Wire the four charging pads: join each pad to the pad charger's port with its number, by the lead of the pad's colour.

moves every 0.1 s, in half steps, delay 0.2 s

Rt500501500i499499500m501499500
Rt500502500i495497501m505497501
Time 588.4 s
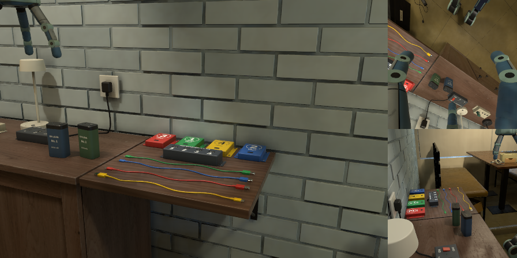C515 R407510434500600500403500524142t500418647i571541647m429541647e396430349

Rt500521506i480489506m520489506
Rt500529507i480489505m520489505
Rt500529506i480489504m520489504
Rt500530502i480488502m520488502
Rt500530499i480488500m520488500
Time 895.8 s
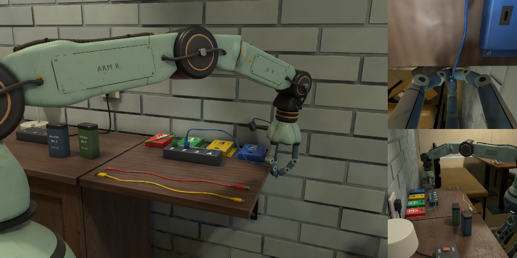C515 R560592471492600503579504562006t500489647i510505646m491505646e495510422

Rm504499498
Rt500503497
Rt500500498
hold
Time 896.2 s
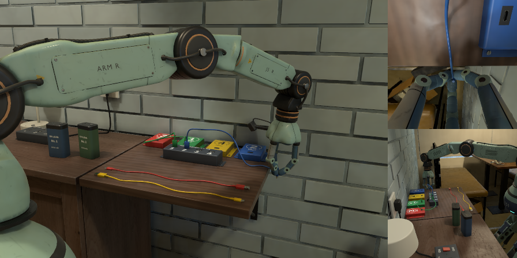C515 R560592471492600503579504562003t500492646i509506646m492505646e495510422

hold
R500496500t500500501
R503494500t500501502m504499498
Rt500501502i496498498
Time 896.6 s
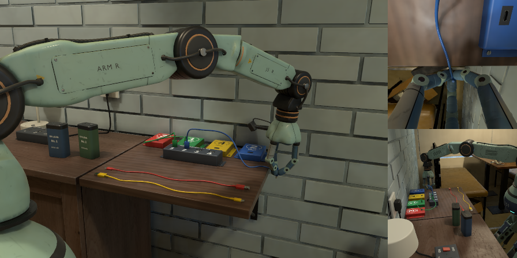C515 R560592471492600503579504562004t500490646i509505646m492504645e495510422

Rt500502501m504498498
Ri495498498
Rt500503498
Rt500502496i492496496m507497497
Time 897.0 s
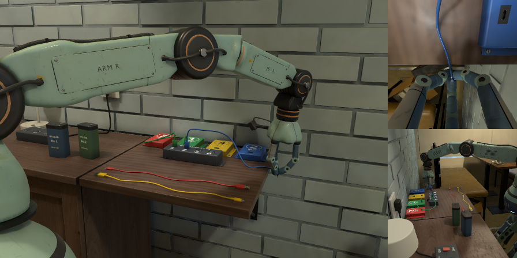C515 R560592471492600503579504562003t500490649i509504646m492503645e495510422

Rt500499497i490496495m510497496
Rt500498497i489496494m511498495
Rt500501497i488497494m513499494
Rt500504498i487499494m514500493
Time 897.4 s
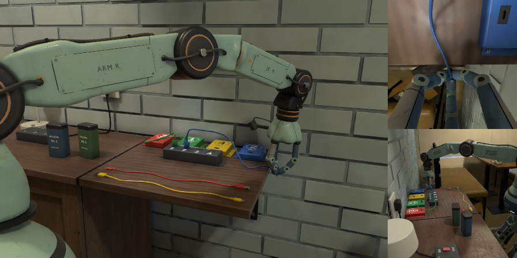C515 R560592471492600503579504562004t500488646i509503645m493502645e495510422

Rt500506500i486500493m515502493
hold
hold
Rt500500501i492495497m505496497
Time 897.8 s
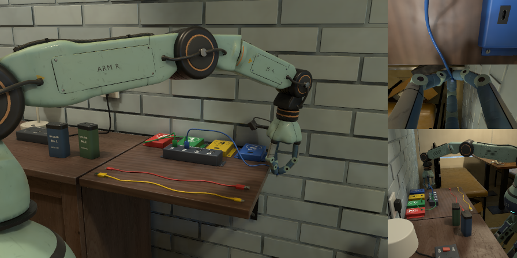C515 R560592471492600503579504562003t500490646i509505646m493504645e495510422

Ri491494496m509493494
Rt500499500i491494495m510492493
Rt500501499i492495495
Rt500503498m512497493
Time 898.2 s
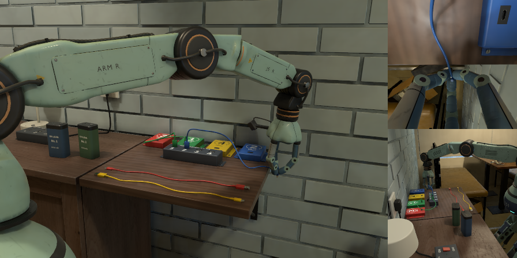C515 R560592471492600503579504562003t500488648i509503646m492501645e495510422

Rt500506497i491496496m514500493
R505504496498506499500
R509506494498510496500
R511508491498512496500
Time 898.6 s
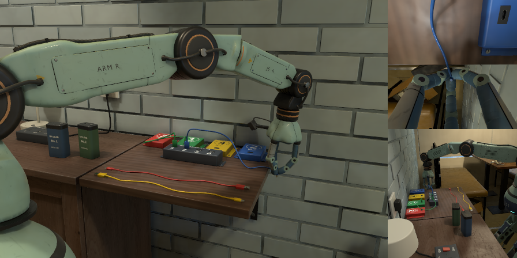C515 R561592471493600503580504560003t500488647i509502646m493501645e495510422

R511508491498514496500
R514510491498514496500
R513510492498512496500
hold
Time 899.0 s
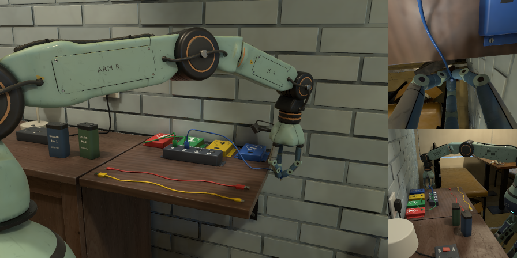C515 R564594469496600502585502552003t500488647i509502646m493501645e496511421

R501502498498502499500
hold
hold
Rt500495499i505506501m492507502
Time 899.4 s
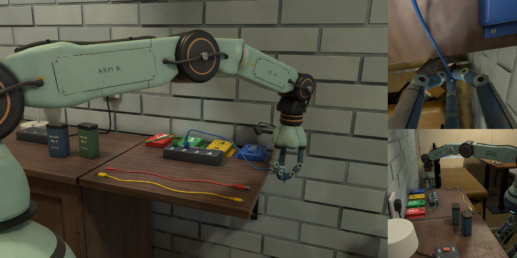C515 R565594468497600501587502549003t500489647i509502646m493502645e496512421

Rt500492499i508508501m489509502
Rt500491499i508509501m488510502
Rt500496500i505504500m494505501
Rt500500501i501500500m499500500
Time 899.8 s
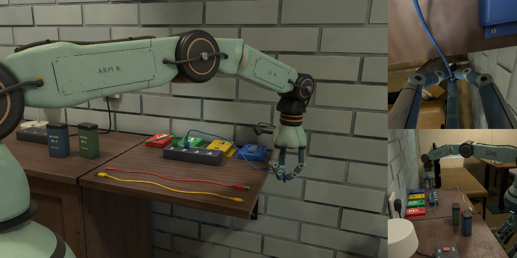C515 R565594468497600501587502549020t500482646i515509646m485509646e496512421

R500494500t500502501i499499500m502498500
R500488500
R500480500i499499500
R500476500
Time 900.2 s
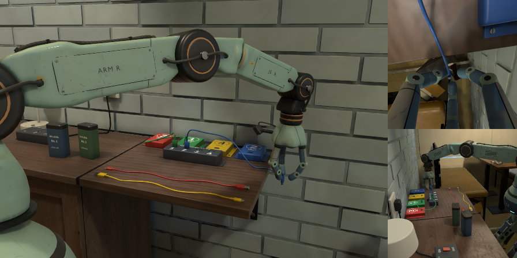C515 R565593468497600501587502549021t500482647i516509646m484509647e496511421

R500472500
R500474500
R500484500
hold
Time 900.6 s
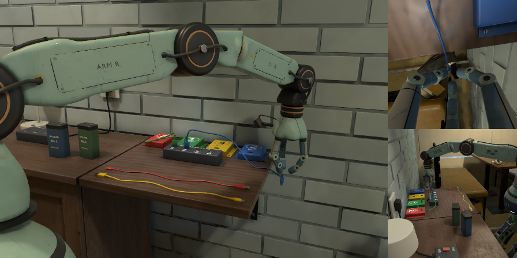C515 R565588468497600501587502549019t500482647i515509646m485509647e495508421

hold
hold
hold
hold
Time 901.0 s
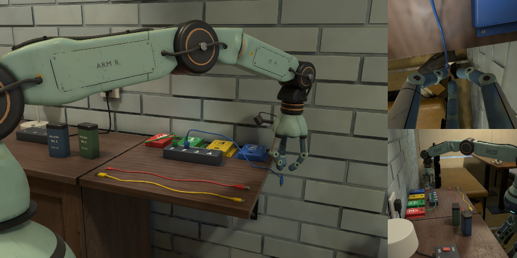C515 R565587468497600501587502549019t500482647i515509646m485509647e495507421

hold
hold
hold
hold
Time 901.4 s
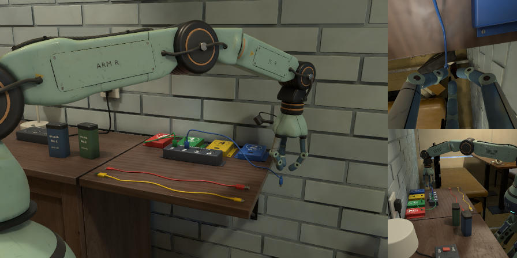C515 R565587468497600501587502549019t500482647i515509646m485509647e495507421

hold
hold
hold
hold
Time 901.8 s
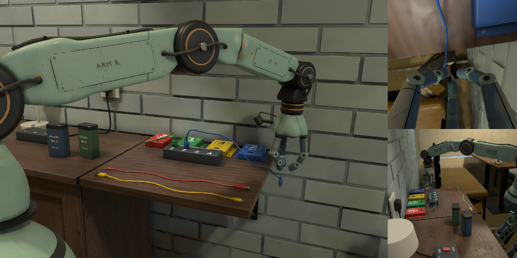C515 R565587468497600501587502549019t500482647i515509646m485509647e495507421

hold
hold
hold
hold
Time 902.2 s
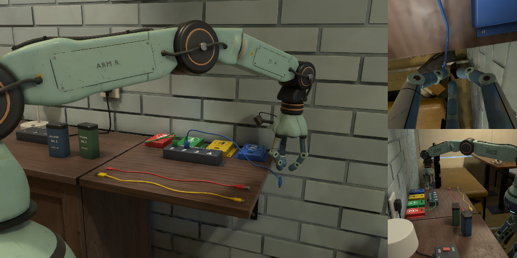C515 R565587468497600501587502549019t500482647i515509646m485509647e495507421

hold
R500500497500508500500
R498500496500518500500
R496500495500526500500
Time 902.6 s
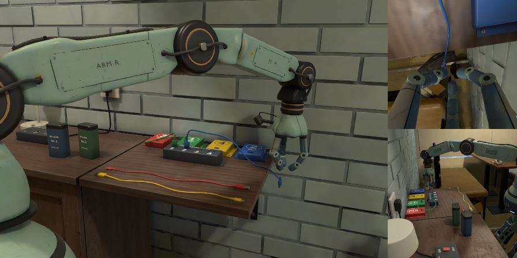C515 R565587468497600501588502547019t500482647i515509646m485509647e495507421

R495500496500534500500
R494498495500538500500
R494498495498536499500
R494500495498536499500
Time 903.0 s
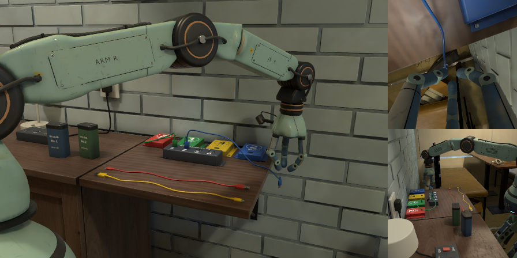C515 R563587467498600502597502525019t500482647i515509646m485509647e494503420

R495500496500538500500
R496500495500538500500
R496500495498536499500
R497498498498536499500
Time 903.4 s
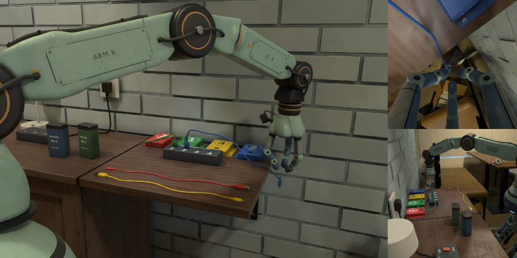C515 R562587466499600502600502496019t500482647i515509646m485509647e493499420

R496498499499536502500
R497500498499536502500
R498502496500536500500
R496500495498538499500
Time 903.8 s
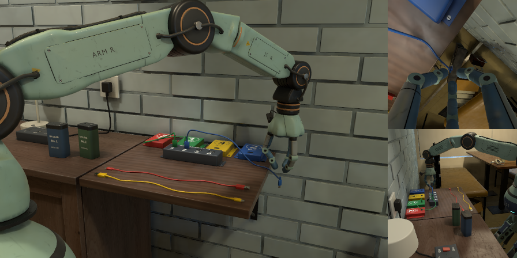C515 R562587466499600501595502469019t500482647i515509646m485509647e493498420

R495500496498538499500
R496500499500536500500
R498498499500536500500
R498498499498538499500
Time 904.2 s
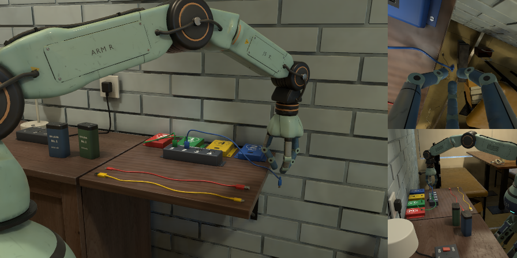C515 R561587465499600501582501443019t500482647i515509646m485509647e492496420

R500500500498536499500
R500502500500536500500
R500502500500536500500
R500502500500536500500
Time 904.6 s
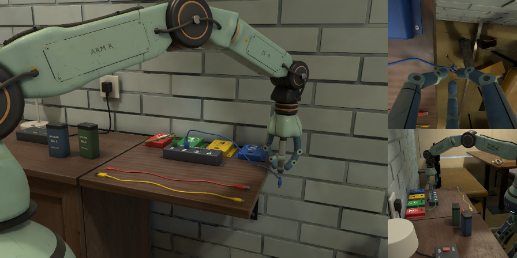C515 R561587465500600500563500422019t500482647i515509646m485509647e492495420

R500502500500536500500
R500504500500538500500
R500506500500538500500
R499508502499536502500
